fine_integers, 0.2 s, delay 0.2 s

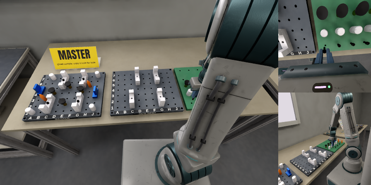R 367 -147 94, 1 0 -100, 5 -100 0, 11. Base. Head -1 54. Camera -4 149 644, 58 -1 -81, -1 -100 0
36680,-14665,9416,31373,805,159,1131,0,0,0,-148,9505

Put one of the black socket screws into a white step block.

40649,-7945,13875,30128,8845,137,0,1,1,3,-167,9491
